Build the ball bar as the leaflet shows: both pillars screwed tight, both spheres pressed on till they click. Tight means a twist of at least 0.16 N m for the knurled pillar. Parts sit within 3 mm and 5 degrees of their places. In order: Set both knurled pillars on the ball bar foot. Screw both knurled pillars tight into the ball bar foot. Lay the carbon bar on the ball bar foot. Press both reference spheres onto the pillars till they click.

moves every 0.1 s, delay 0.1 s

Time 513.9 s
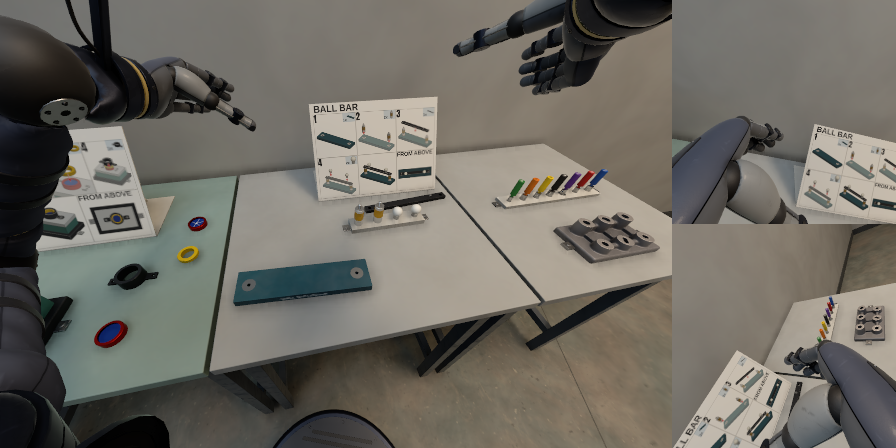C545 R549516341464547581593515533096t515488623i521606624m504606625r487607622l472604602e613507262 L457535348564558550553515416096t515512623i521394624m504394625r487393622l472396602e381566292

hold
R500497500 L500497500
R500490500e500491500 L500490500e500491500
R500484500e500482500 L500484500e499483499
R500482499e501480500 L500481499e499480498
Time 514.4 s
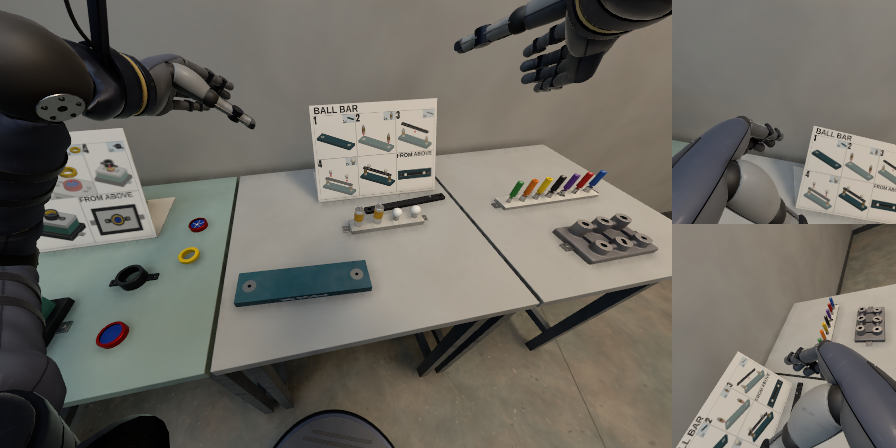C545 R549515341464547581593515533096t515488623i521606624m504606625r487607622l472604602e613508262 L457534348564558550553515416096t515512623i521394624m504394625r487393622l472396602e381567292

R500485499e500485500 L500485499e499485499
Re500492500 L500493500
hold
hold
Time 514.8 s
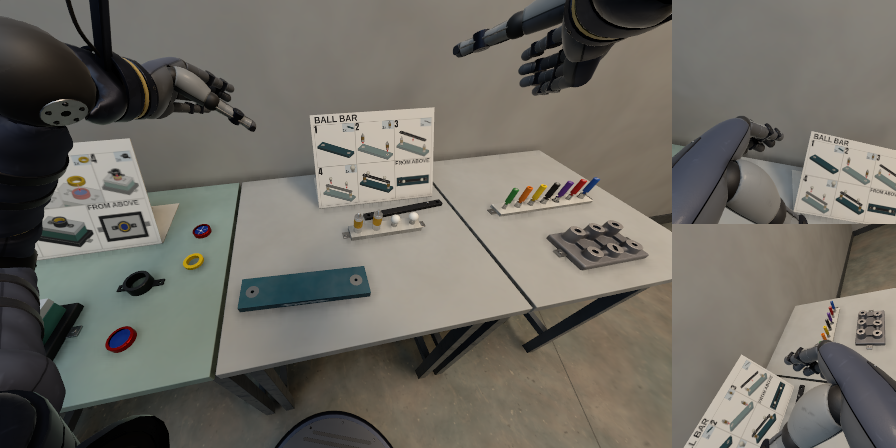C545 R549516341464547581593515533096t515488623i521606624m504606625r487607622l472604602e613507262 L457535348564558550553515416096t515512623i521394624m504394625r487393622l472396602e381566292

hold
R500499499
hold
B501500509
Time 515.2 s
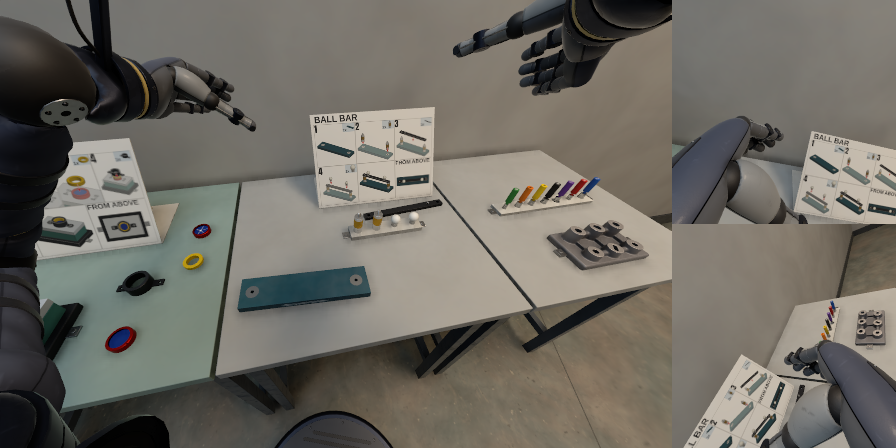C545 R549516341464547581593515533096t515488623i521606624m504606625r487607622l472604602e613507262 L457535348564558550553515416096t515512623i521394624m504394625r487393622l472396602e381566291

B502500525
R498500501 B502500542
L497500500 B503500555
L496500499 B504500561
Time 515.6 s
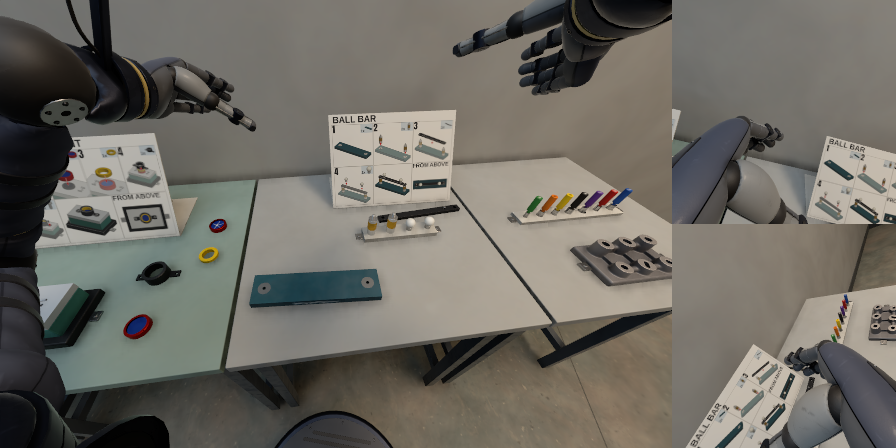C545 R549516341464547580593515533096t515488623i521606624m504606625r487607622l472604602e613507262 L457535348564558550553515416096t515512623i521394624m504394625r487393622l472396602e380566291

B504500560
B503500552
B502500539
B501500522
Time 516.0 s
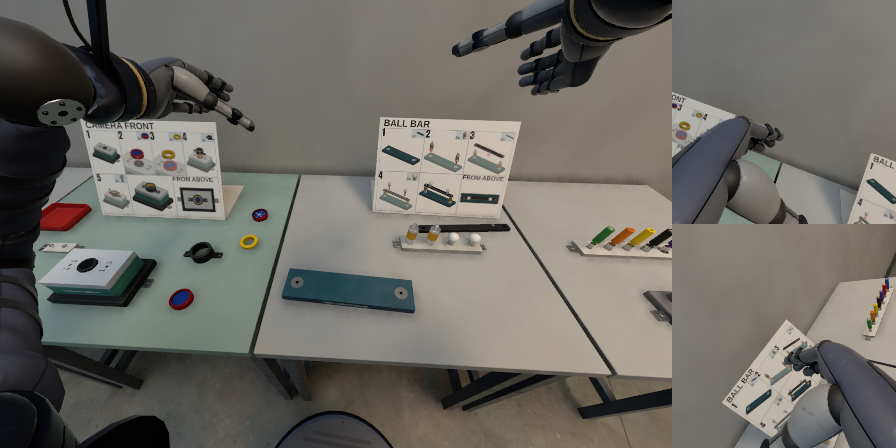C545 R549516341464547580593515533096t515488623i521606624m504606625r487607622l472604602e614507260 L456535348564558550553515416096t515512623i521394624m504394625r487393622l472396602e382566292

L502499499
R502500499 L503500500
hold
R501500500
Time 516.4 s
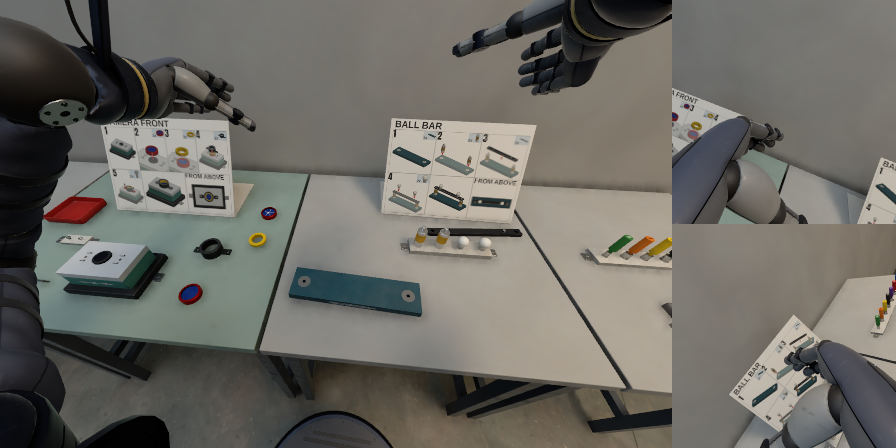C545 R549516341464547581593515533096t515488623i521606624m504606625r487607622l472604602e613507262 L457535348564558550553515416096t515512623i521394624m504394625r487393622l472396602e380566291

hold
hold
hold
Li501500500r500508501l500501501
Li502500500m501500500r500538496l502520507
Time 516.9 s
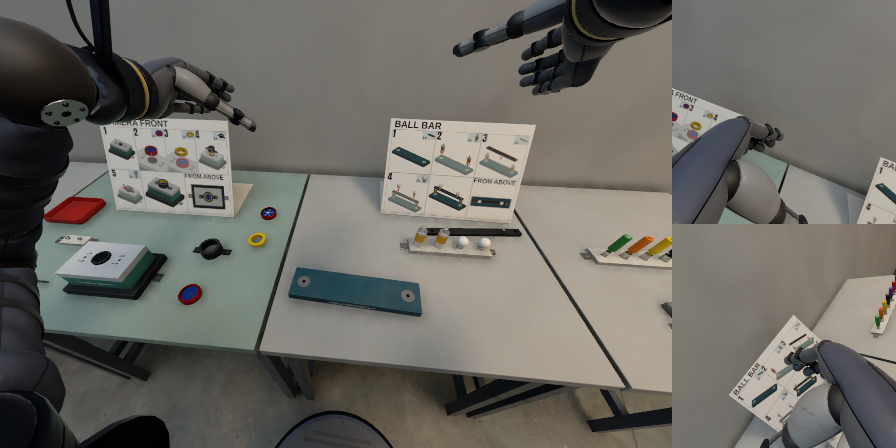C545 R549516341464547581593515533096t515488623i521606624m504606625r487607622l472604602e613507262 L457535348564558550553515416096t515512623i521394624m504394625r487393622l472396602e381566291

Lm502500500r502563471l505552498
Li502500500r502553450l507562471
Lr502526452l505541452
Lr501504473l502513464
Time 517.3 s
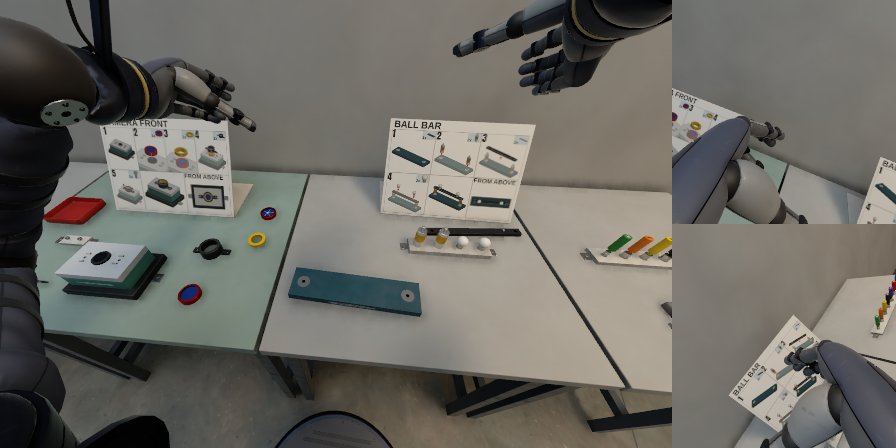C545 R549516341464547581593515533096t515488623i521606624m504606625r487607622l472604602e613507262 L457535348564558550553515416096t515512623i523395624m506394625r489456594l477449599e381566291

Ll500500483
hold
Lr500500499l500499497
Ri501500500r500492501l500499501
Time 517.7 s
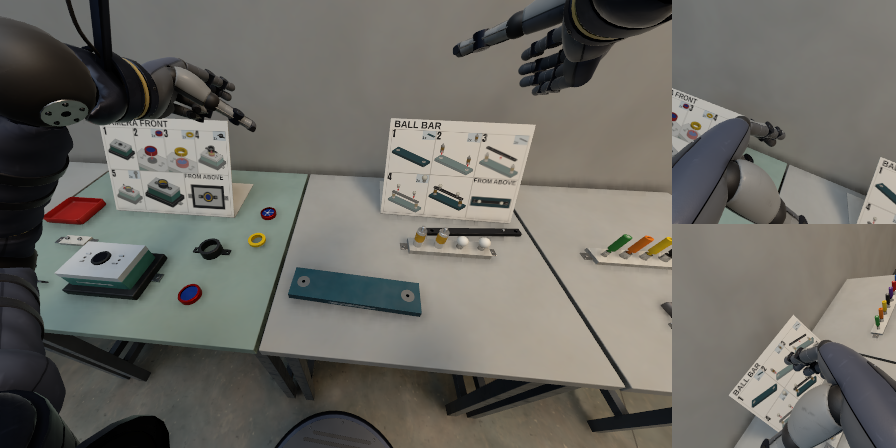C545 R549516341464547580593515533096t515488623i521606624m504606625r487607622l472604602e613507262 L457535348564558550553515416096t515512623i524395624m506394625r490460567l478462561e381566291

Ri502500500m501500500r500462496l502480507
Rm502500500r502437471l505448498
Ri502500500m502500500r502447450l507438471
Rr502474452l505459452 Ll501500500
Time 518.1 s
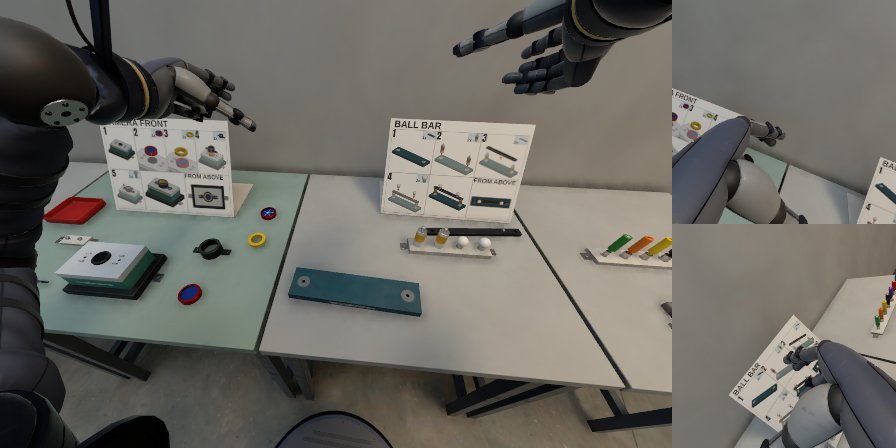C545 R549516341464547581593515533096t515488623i523605624m505606625r488552605l475565607e613507262 L457535348564558550553515416096t515512623i524395624m506394625r490460566l478461560e381566291

Rr501496473l502487464
Rl500500483
hold
R501502500500499500500t500508501i500489501m500492500r500500499l501501497 L502502500t500492501i500511501m500508500
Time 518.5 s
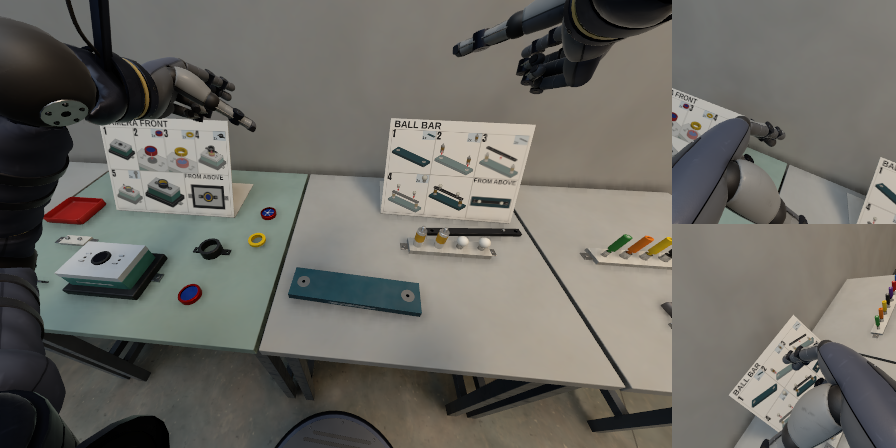C545 R549516341464547581593515533096t515488623i524605624m506606625r490540567l478538562e613507262 L457535348564558550553515416096t515512623i524395624m506394625r490460566l479461560e381566291

R503506501500498499500t500512501i500485501m500488500 L506505501500501500500t500488501i500515501m500512500
R506513503499496498500t500512501i500487500m500488500 L513511502499502500500t500488501i500513500m500512500
R510520505499494498500t500512500i500489500m500488500 L520518503499503500500t500488500i500511500m500512500
R514528507499492497500t500511500i500495500m500488500 L528525505499504500500t500489500i500505500m500512500
